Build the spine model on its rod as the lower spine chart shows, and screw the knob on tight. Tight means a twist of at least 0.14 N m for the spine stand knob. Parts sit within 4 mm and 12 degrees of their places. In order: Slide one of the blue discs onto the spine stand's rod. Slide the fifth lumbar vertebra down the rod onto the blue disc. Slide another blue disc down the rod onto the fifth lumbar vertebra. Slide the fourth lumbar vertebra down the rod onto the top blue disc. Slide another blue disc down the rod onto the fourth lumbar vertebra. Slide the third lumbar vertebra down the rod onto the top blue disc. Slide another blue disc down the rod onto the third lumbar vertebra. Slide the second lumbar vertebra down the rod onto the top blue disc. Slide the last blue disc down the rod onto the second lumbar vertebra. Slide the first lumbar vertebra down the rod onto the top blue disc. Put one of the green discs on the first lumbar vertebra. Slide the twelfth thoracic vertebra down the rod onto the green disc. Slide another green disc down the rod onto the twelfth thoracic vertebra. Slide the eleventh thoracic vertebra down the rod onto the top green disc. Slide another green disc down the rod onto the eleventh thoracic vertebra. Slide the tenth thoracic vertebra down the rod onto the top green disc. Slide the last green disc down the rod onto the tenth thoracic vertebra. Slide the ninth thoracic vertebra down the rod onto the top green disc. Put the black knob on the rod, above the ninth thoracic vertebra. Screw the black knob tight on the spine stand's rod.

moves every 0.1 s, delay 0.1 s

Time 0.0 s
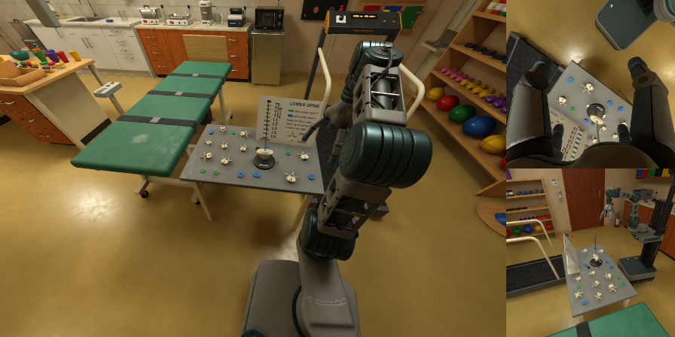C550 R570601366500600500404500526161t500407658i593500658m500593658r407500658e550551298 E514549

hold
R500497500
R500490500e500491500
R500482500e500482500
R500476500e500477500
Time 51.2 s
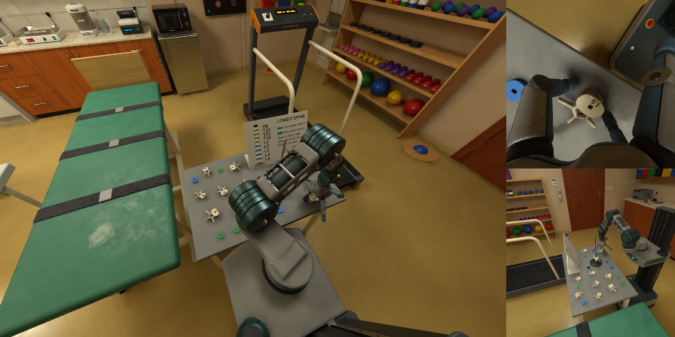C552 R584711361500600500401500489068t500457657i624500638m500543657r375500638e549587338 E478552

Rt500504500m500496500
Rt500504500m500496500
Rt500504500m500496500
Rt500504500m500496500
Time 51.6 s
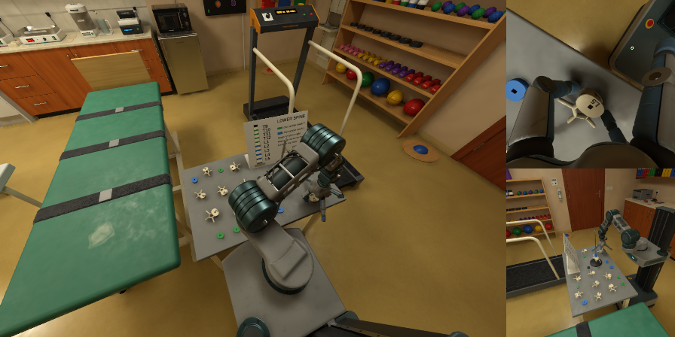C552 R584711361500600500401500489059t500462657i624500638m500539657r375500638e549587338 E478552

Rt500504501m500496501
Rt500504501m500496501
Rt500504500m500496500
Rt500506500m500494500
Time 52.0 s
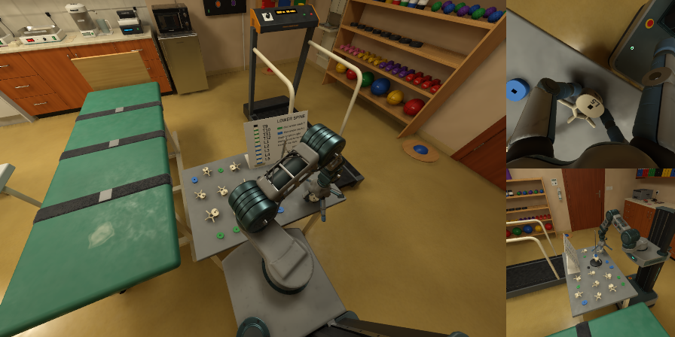C552 R584711361500600500401500489049t500467658i624500638m500535658r375500638e549587338 E478552

Rt500503499m500496499r501500501
Rt500507497i497500502m500489496r503500503
Rt500511495i494500506m500481492r506500506
Rt500512495i493500506m500480492r507500506
Ri493500505r507500506
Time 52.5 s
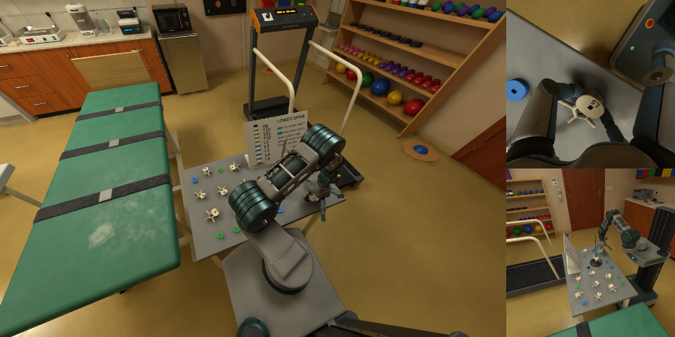C552 R584711361500600500401500489047t500468657i620500642m500533657r380500642e549587338 E478552

Rt500512496i493500505r507500506
Ri493500505r507500505
Ri493500505r506500504
Ri493500505r504500503
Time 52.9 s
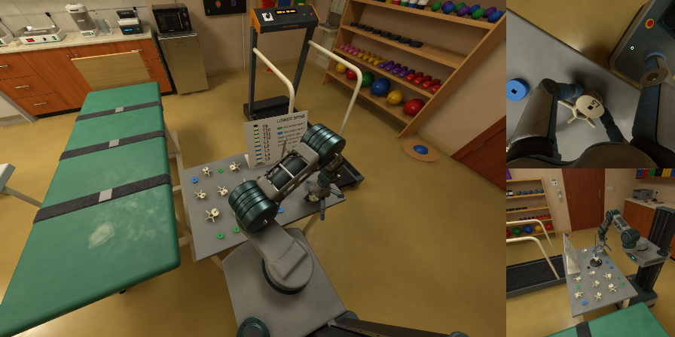C552 R584711361500600500401500489047t500468657i611500648m500533657r389500649e549587338 E478552

Ri493500505r506500504
Ri493500504
Ri494500503r502500501
Ri497500502m500480492r501500500
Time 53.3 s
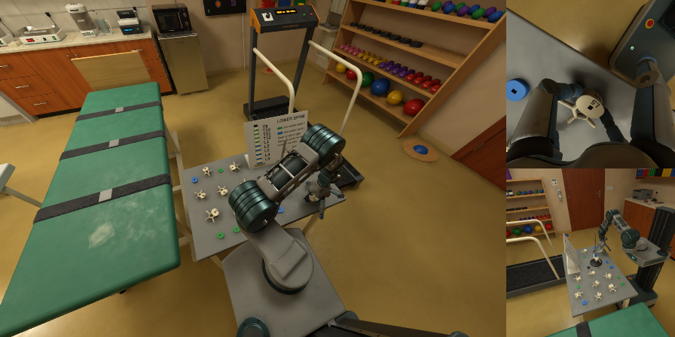C552 R584711361500600500401500489047t500468657i602500654m500533657r394500652e549587338 E478552

Ri496500502r501500500
Rr504500502
R500499500i499500500r505500503
R500494500i499500500r506500503
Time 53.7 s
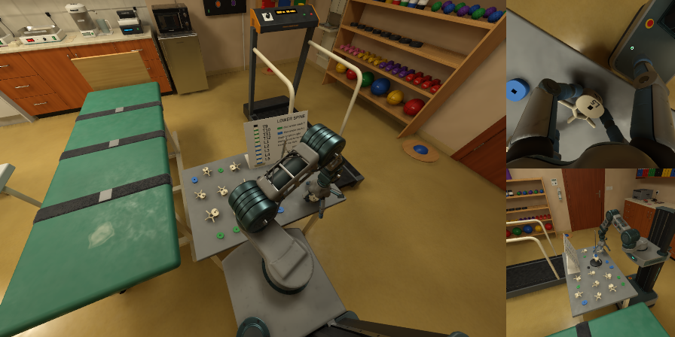C552 R584711361500600500401500489047t500468657i600500655m500533657r397500653e549587338 E478552

R500486500i498500501
R499474500
R499464500i498500501r503500501
R499454501500499500500
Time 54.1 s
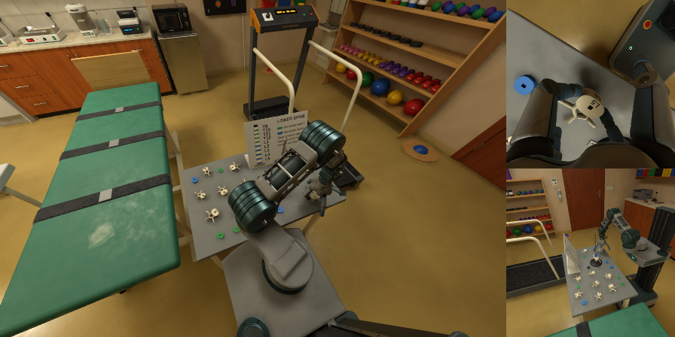C552 R584701361501600500401501489047t500468657i598500656m500533657r401500655e545580336 E478552

R499449501500498501500
R499446500500497501500
R499447499500497501500
R499447500500497500500
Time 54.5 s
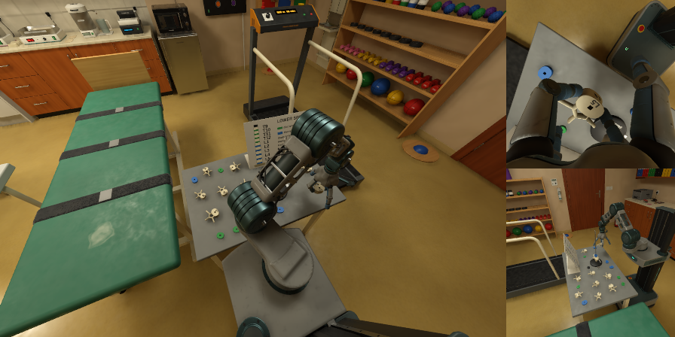C552 R583679361500600500401500485046t500468657i597500656m500533657r403500656e537568330 E478552

R498447501499497500500
R498446502499497501500
R497445501500497501500
R496445501500497501500
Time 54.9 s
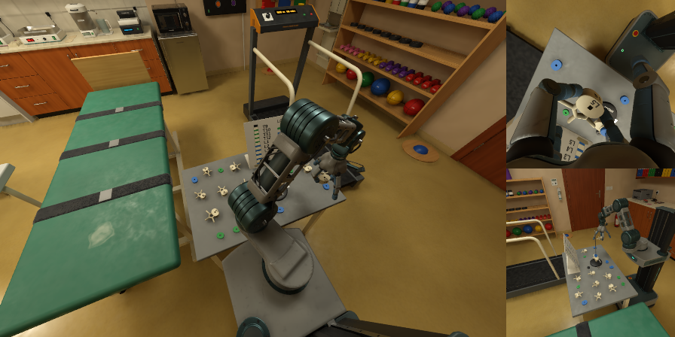C552 R582656361501600500402501481046t500468657i597500656m500533657r403500656e528559325 E478552

R494446500499497501500
R494446502499497501500
R494446502500497500500
R493446503500497500500
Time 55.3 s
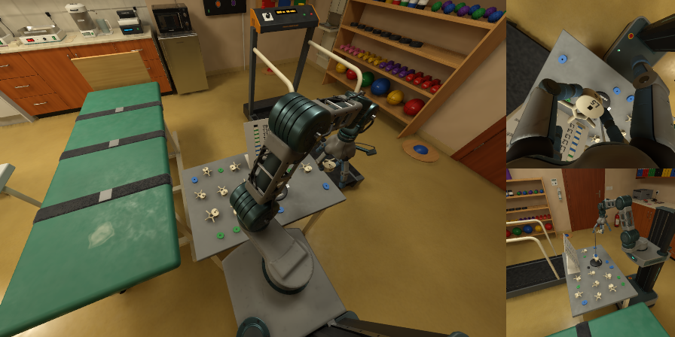C552 R579631361501600501403501476046t500468657i597500656m500533657r403500656e521554321 E478552

R492447504500497501500
R489448506499496501500
R486449507499496501500
R481450508500497501500
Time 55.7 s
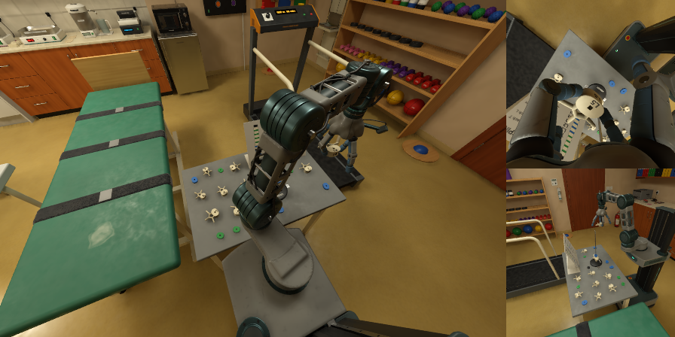C552 R575612363501600500404501472046t500468657i597500656m500533657r403500656e517552320 E478552

R477453508500497501500
R470459510500497500500
R464465514500497500500
R457473516499497501500
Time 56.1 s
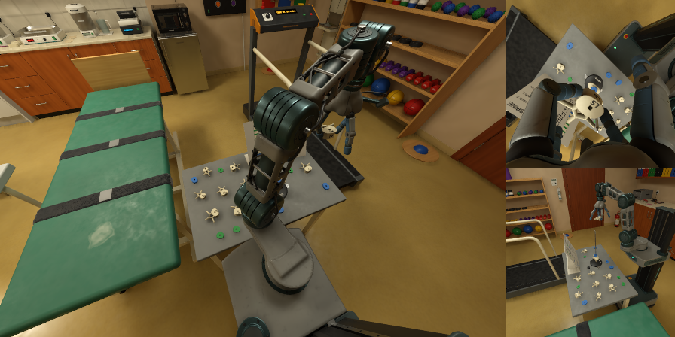C552 R563594368501600500405501468046t500468657i597500656m500533657r403500656e514551319 E478552

R453481516500497501500
R451488516500497501500
R451493516e487497496
R458503515
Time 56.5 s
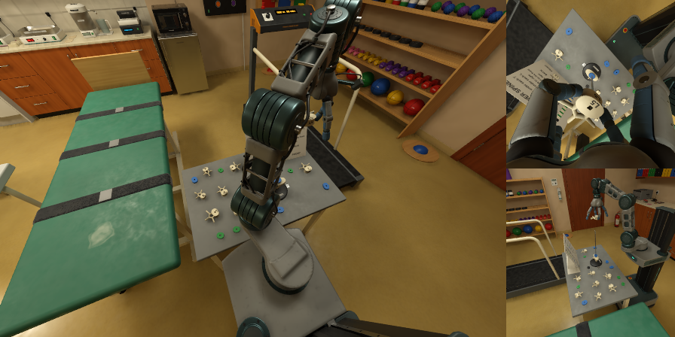C552 R543588375501600500406501465046t500468657i597500656m500533657r403500656e508550318 E478552

R468510511
R479512505
R491510502
R499506501
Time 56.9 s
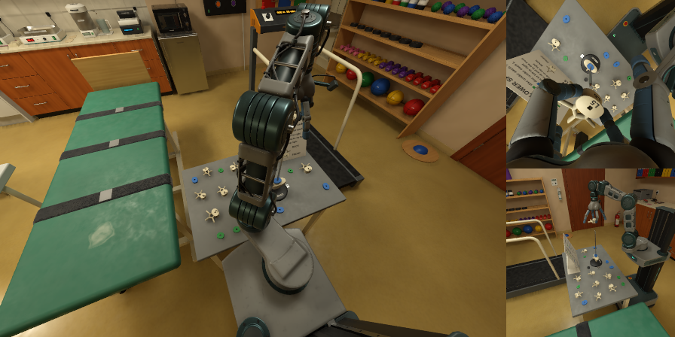C552 R533593378500600500406500465046t500468657i597500656m500533657r403500656e504550316 E478552

hold
hold
R500500499
hold
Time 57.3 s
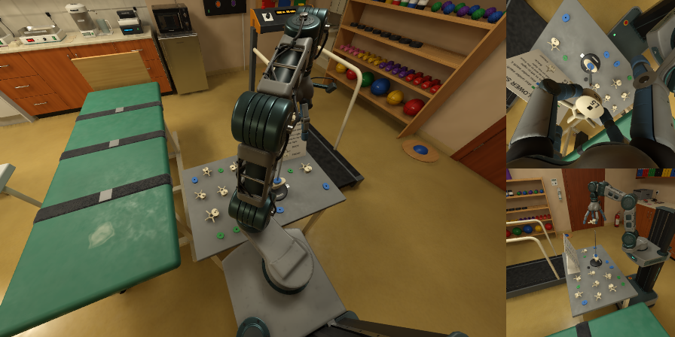C552 R533593378500600500406500465046t500468657i597500656m500533657r403500656e504550316 E478552

hold
hold
R500503500
R500508500
R501513499500499500500
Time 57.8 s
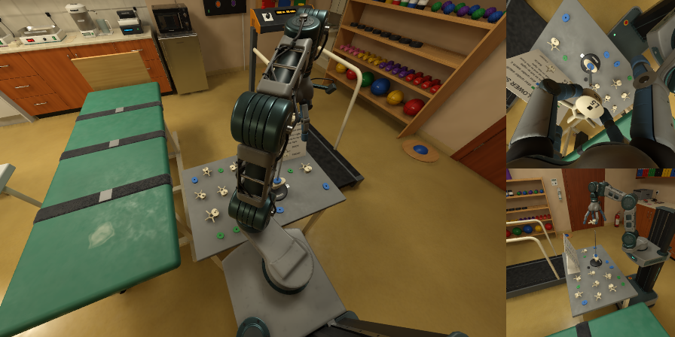C552 R533595377500600500406500465046t500468657i597500656m500533657r403500656e503550315 E478552

R502517499
R501520498
R500520499
R499519499
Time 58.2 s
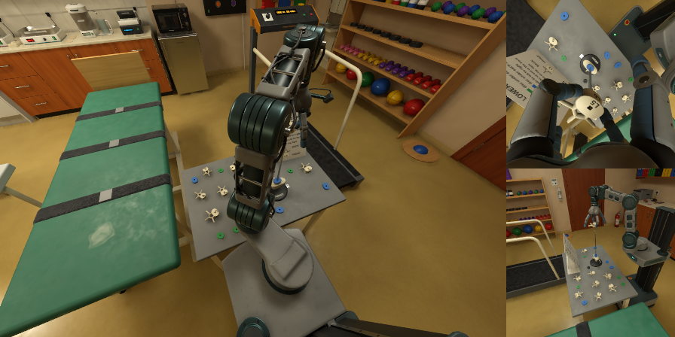C552 R534603377500600500407500464046t500468657i597500656m500533657r403500656e502550314 E478552

R500516499500499500500
R500511499
R500507500
R500505500
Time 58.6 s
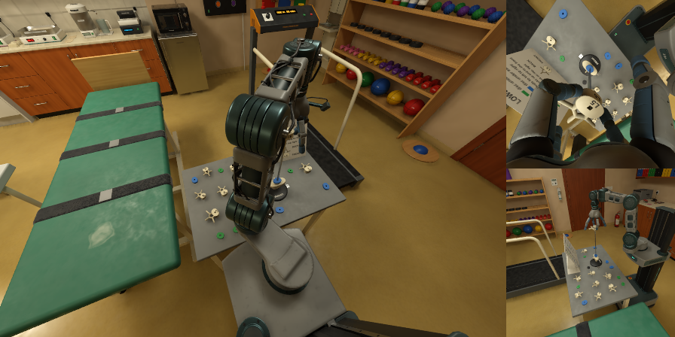C552 R534608377500600500407500463046t500468657i597500656m500533657r403500656e502550313 E478552

R500504500
R500503500
R500504500
R500505500
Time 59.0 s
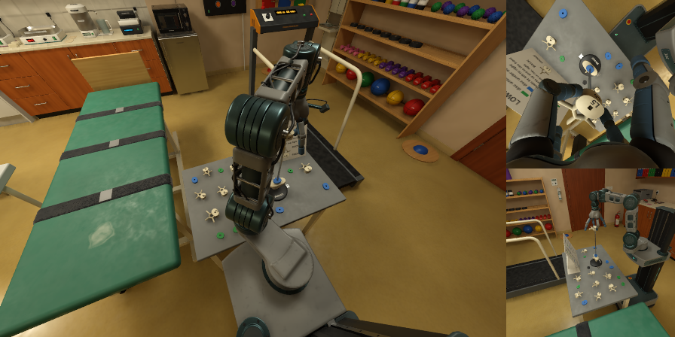C552 R534609377500600500407500463046t500468657i597500656m500533657r403500656e501550313 E478552

hold
R499506501
R500507501
R500507501
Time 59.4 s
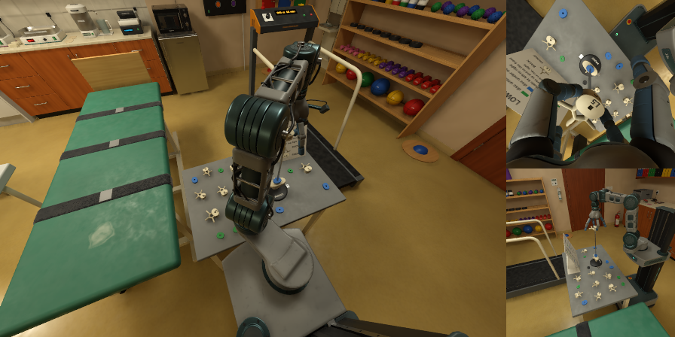C552 R534609377500600500407500463046t500468657i597500656m500533657r403500656e501550313 E478552

hold
hold
hold
R499504502
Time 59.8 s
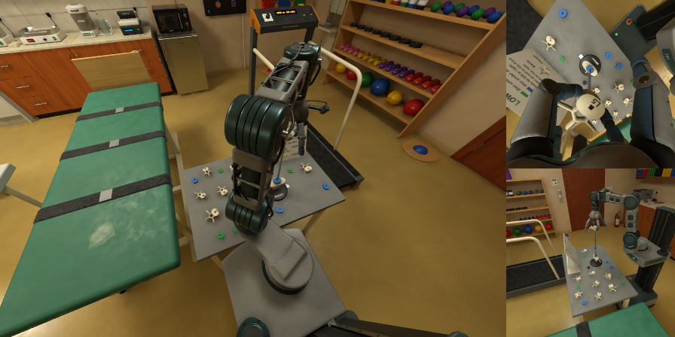C552 R534610377500600500407500463046t500468657i597500656m500533657r403500656e501550313 E478552

R499502502
R499499502
R500496501
R501494500
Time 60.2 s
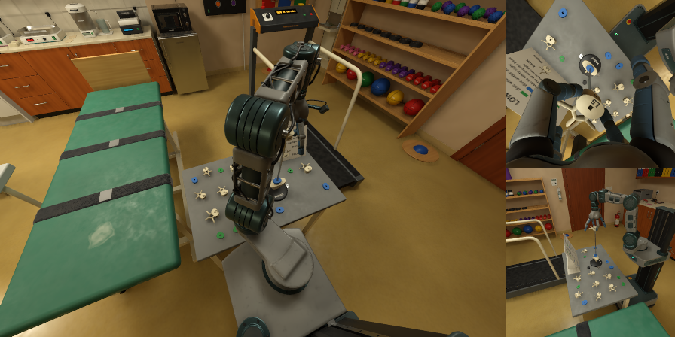C552 R534609377500600500407500463046t500468657i597500656m500533657r403500656e502550312 E478552

R500495500
hold
hold
hold
hold
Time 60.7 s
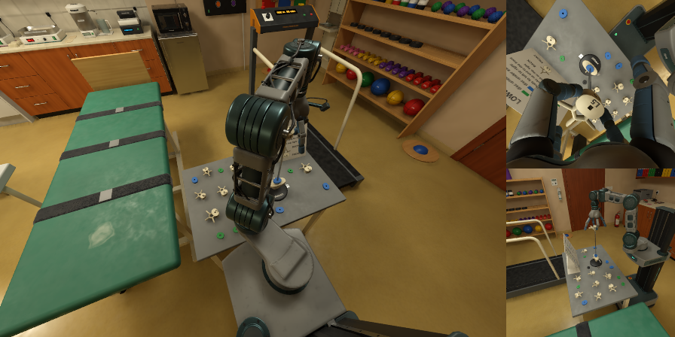C552 R533608377500600500407500463046t500468657i597500656m500533657r403500656e502550313 E478552

Re496502502
hold
Re496505502
hold
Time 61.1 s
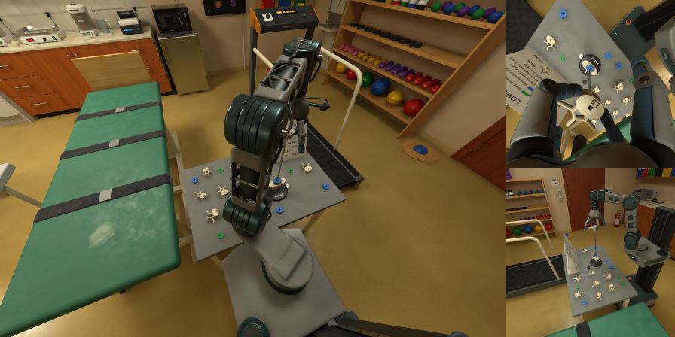C552 R534608377500600500407500463046t500468657i597500656m500533657r403500656e501551313 E478552

R499500501
R500500501499500499500
R500501500498500499500
R500501500497501498500
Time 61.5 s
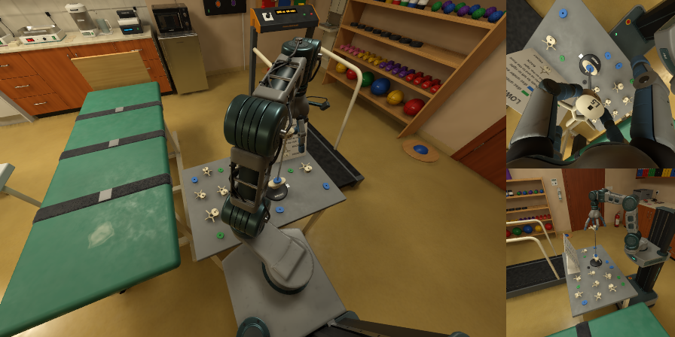C552 R533607377499600499407499463046t500468657i597500656m500533657r403500656e501551314 E478552

R499500500496501497500
R500500500495500496500
R500503499495500496500
Re502513507
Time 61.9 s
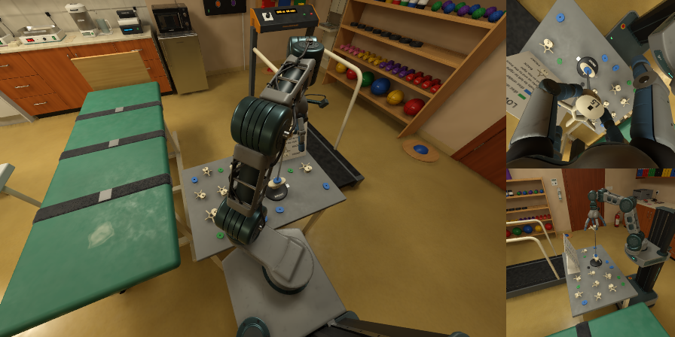C552 R533607377503600493407501464046t500468657i597500656m500533657r403500656e504555319 E478552

R500501501498500500500
hold
hold
hold
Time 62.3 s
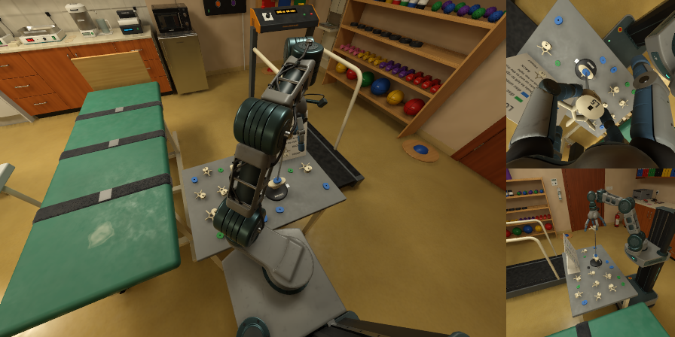C552 R533608377503600491407500464046t500468657i597500656m500533657r403500656e505556319 E478552

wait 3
R500500501
R500500502
R500501502
hold
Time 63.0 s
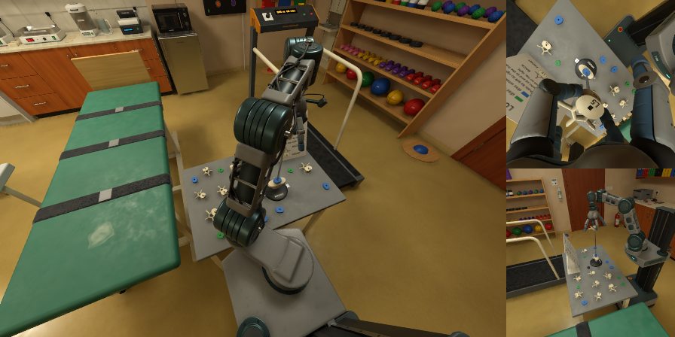C552 R533608378503600491407500464046t500468657i597500656m500533657r403500656e505556320 E478552

R500502500
hold
R500502500
R499503500
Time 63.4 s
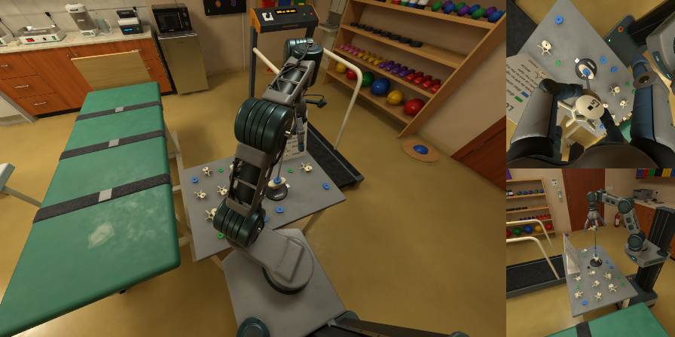C552 R533609378503600491407500464046t500468657i597500656m500533657r403500656e505556320 E478552

R499503500
R500502500
R501502500
hold
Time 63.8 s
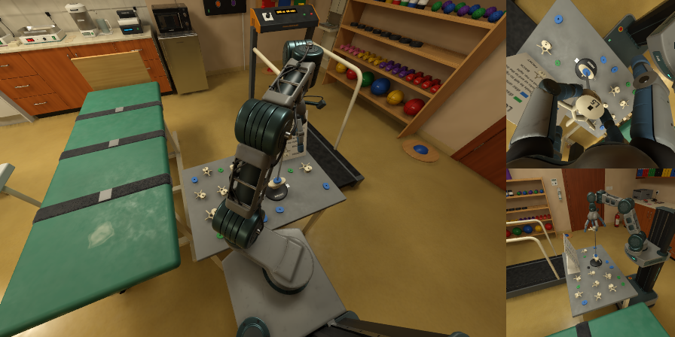C552 R533610378503600491407500464046t500468657i597500656m500533657r403500656e505557320 E478552

R500501500
hold
hold
hold
R500501499
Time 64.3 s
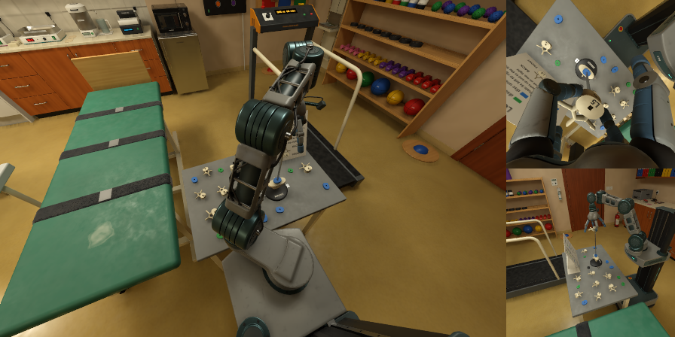C552 R533610378503600491407500464046t500468657i597500656m500533657r403500656e505557320 E478552

R500502499
R501502499
R501503500
R500503500
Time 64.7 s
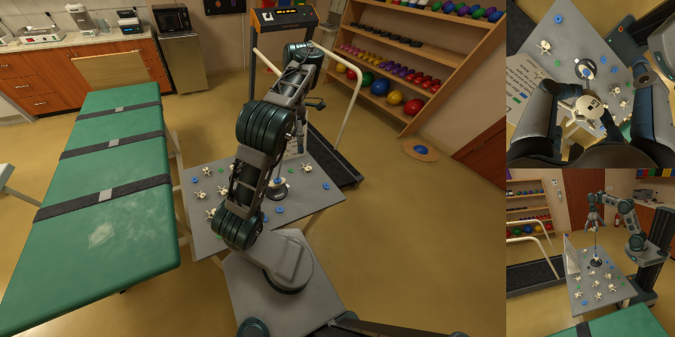C552 R533611377503600491407500464046t500468657i597500656m500533657r403500656e506558320 E478552

R499503500
R499503500
R500504500
R500504500
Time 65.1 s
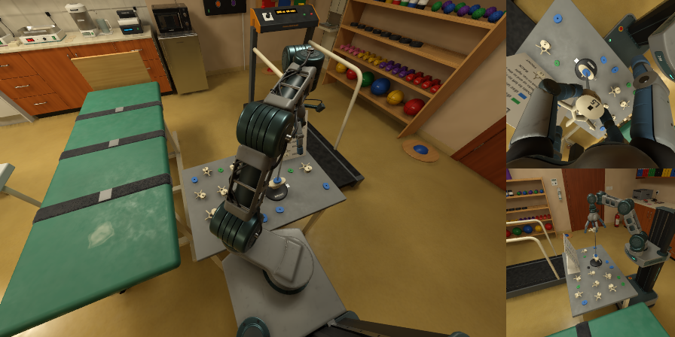C552 R533613377503600491407500464046t500468657i597500656m500533657r403500656e506559320 E478552

R500503500
R500503499
R501503499
R500504500
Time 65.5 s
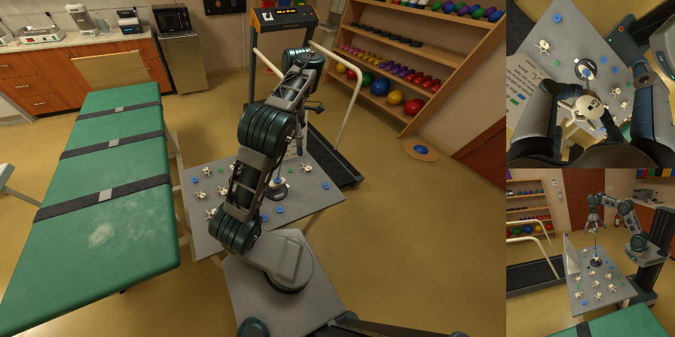C552 R533614377503600491407500464046t500468657i597500656m500533657r403500656e506560320 E478552

R500505500
R500505500
R500505500
R500506500
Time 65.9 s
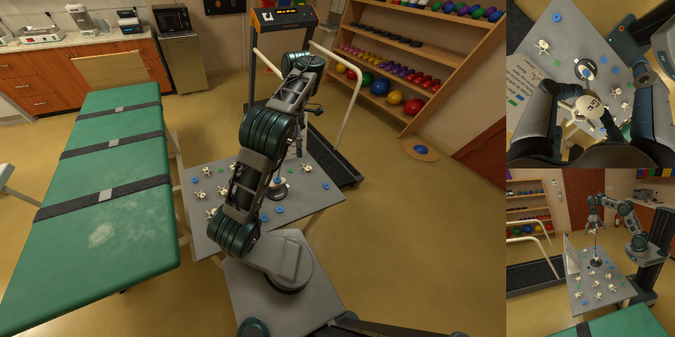C552 R533616377503600491407500464046t500468657i597500656m500533657r403500656e507561320 E478552

R501506500
R501504500
hold
hold
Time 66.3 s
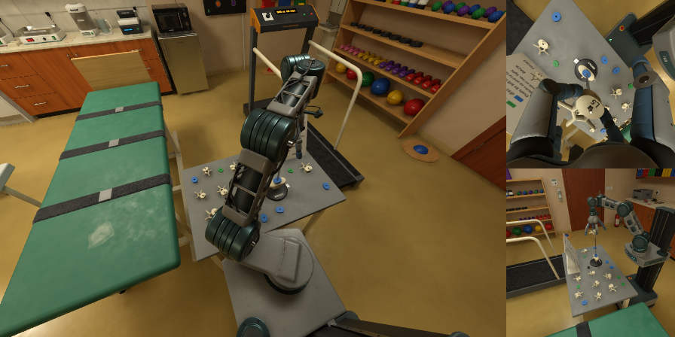C552 R533618377503600491407500464046t500468657i597500656m500533657r403500656e508563321 E478552

R500502500
R500504500
R500508500
R500511500
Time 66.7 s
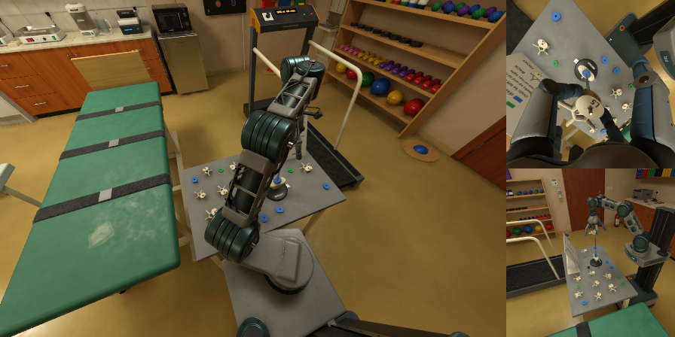C552 R533620377503600491407500464046t500468657i597500656m500533657r403500656e508564321 E478552

R500513500
R500513500
R500515500
R500515499
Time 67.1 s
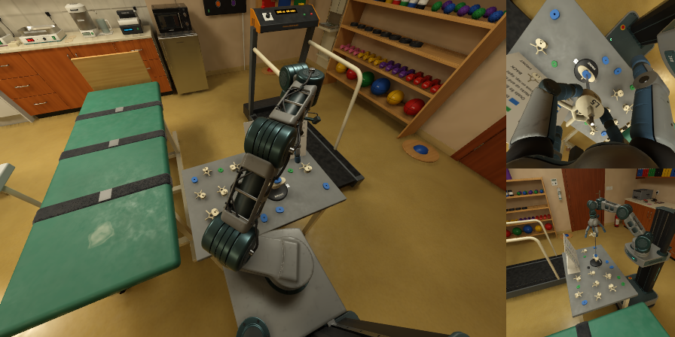C552 R533625377503600491407500464046t500468657i597500656m500533657r403500656e510569321 E478552

R501513499
R501511500
R501507500
R500504500
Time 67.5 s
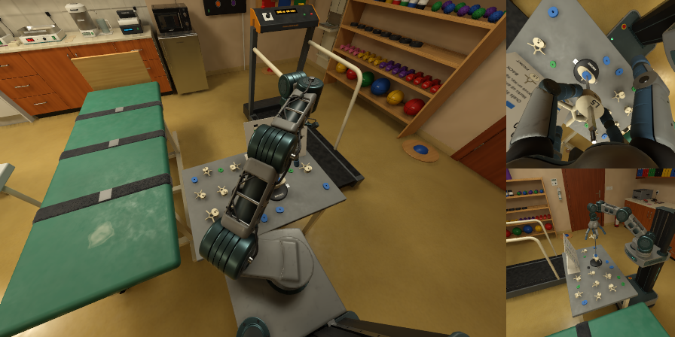C552 R533630377503600491407500464046t500468657i597500656m500533657r403500656e511574321 E478552

hold
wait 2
R500500500t500507498m500484494
Rt500493502i499500500m500502502r501500500
Rt500469506i498500501m500531506r502500501
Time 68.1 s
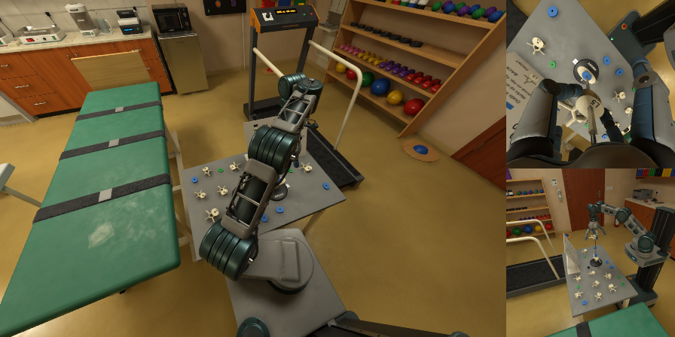C552 R533630377503600491407500464048t500467658i597500656m500533657r403500656e511574321 E478552

Rt500454505i497500502m500552503r503500502
Rt500452498i497500501m500553498
Rt500469495m500536495r502500501
Rt500482495m500518495
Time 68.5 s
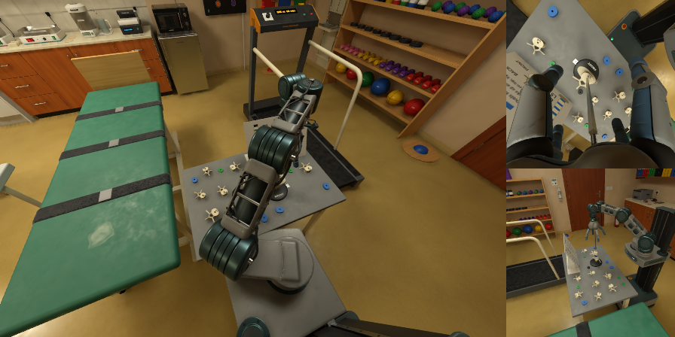C552 R533630377503600491407500464153t500414660i594500657m500586660r406500658e511574321 E478552

hold
hold
R500496500t500501500i497500500m500499500r502500500
R500491500t500512500i488500500m500488500r512500500
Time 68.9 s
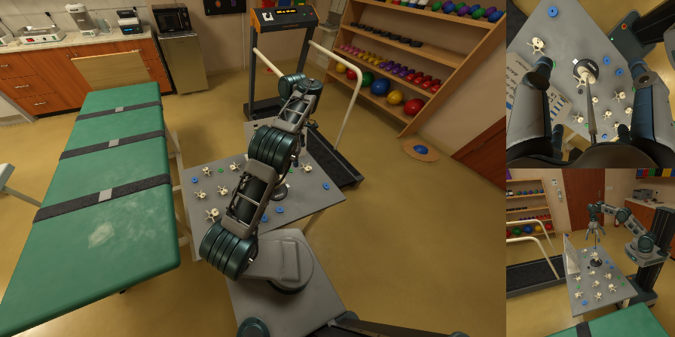C552 R533630377503600491407500464161t500407658i593500657m500593658r407500658e511574321 E478552

R501482500i488500500
R501474500t500510499i489500500m500490499r510500499
R503467499t500510499i489500499m500490499r510500499
R505464498500501500500t500511500i489500500m500489500r511500500
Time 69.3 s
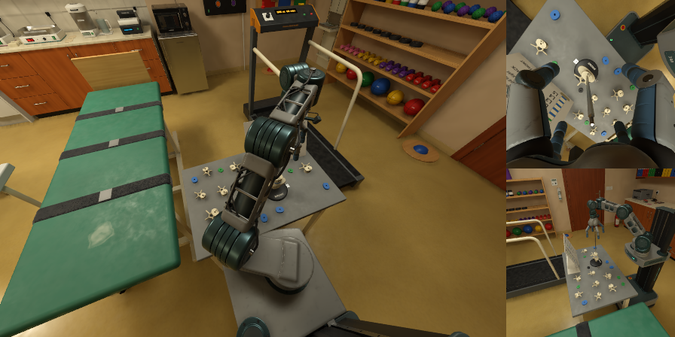C552 R534620377503600491407500464140t500421658i578500658m500580658r421500658e509564321 E478552

R509464496501506500500t500512500i489500500m500488500r512500500
R514466494502511500500t500512500i488500500m500488500r512500500
R520470491503513500500t500512500i488500500m500488500r511500500
R525475489504513501500t500512500i488500500m500488500r511500500
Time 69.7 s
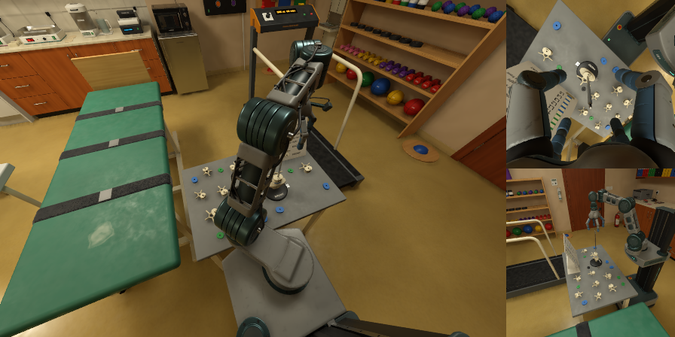C552 R539606375503600494403501476110t500437658i564500658m500565658r435500658e506553318 E478552

R530481488504513501500t500512500i488500500m500488500r512500500
R533486487503513501500t500512500i488500500m500488500r512500500
R530492489502512500500t500512500i488500500m500488500r512500500
R525495491502510500500t500512500i488500500m500488500r512500500
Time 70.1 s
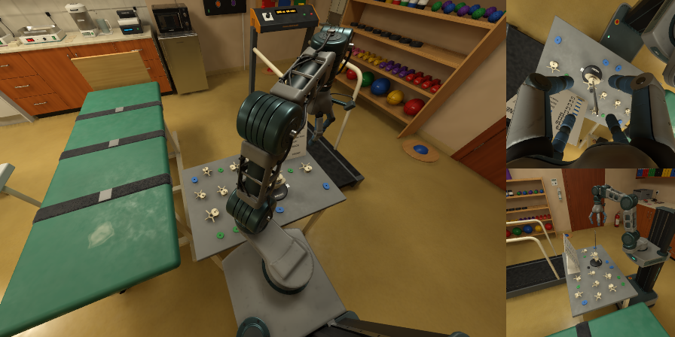C552 R553600369500600499400500496078t500454658i549500658m500550658r450500658e507551316 E478552

R517497494501507500500t500505500i494500500m500489500r511500500
R510499497501504500500t500504500i495500500m500495500r506500500
R505500499r502500499
Rt500506498i492500498m500494498r506500498
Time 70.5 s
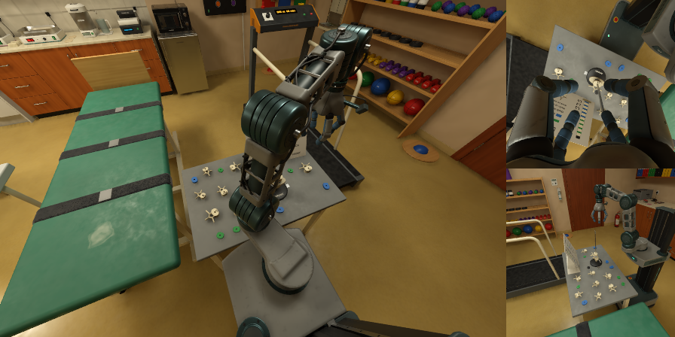C552 R557599368500600500400500501065t500459658i543500658m500543658r457500658e509551316 E478552

Rt500501500i499500500m500499500r501500500
Ri499500500m500499500r501500500
hold
hold
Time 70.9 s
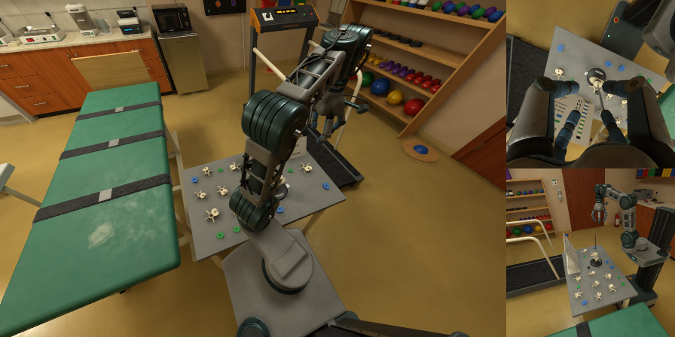C552 R557599368500600500400500501062t500460658i541500657m500541657r459500657e509551316 E478552

R502502503500501500500
R506507508500502500500
R511512513500503500500
R514517517500503500500
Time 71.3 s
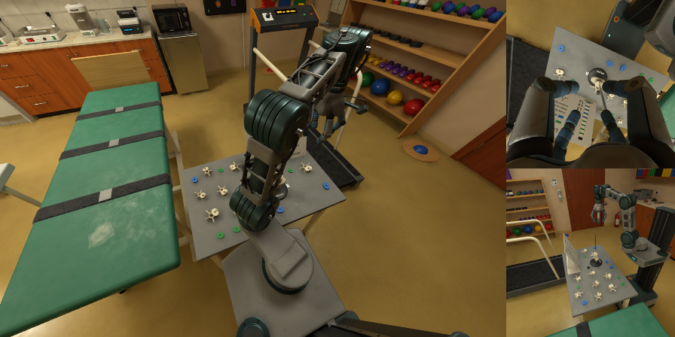C552 R559602371500600500400500504062t500460658i541500657m500541657r459500657e512551319 E478552

R518521521500504500500
R522526525500506500500e522504520
R525531528500507500500e526503521
R528536529500508500500e530503521
